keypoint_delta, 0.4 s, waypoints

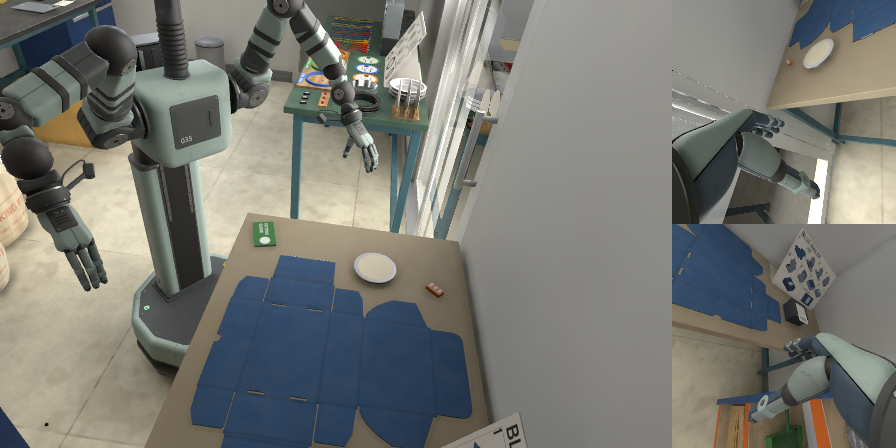R -391 592 575, 0 100 0, 71 0 -71, 81, tips 13 -10 103, 18 89 104, 3 89 105, -11 90 102. L 124 679 1152, 0 100 0, -71 0 71, 81, tips 13 10 103, 18 -89 104, 3 -89 105, -11 -90 102. Base. Camera 1628, 6 62 78, 100 -9 0

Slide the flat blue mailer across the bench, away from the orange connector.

R500501499 L500500499500499500500500500 B543394620
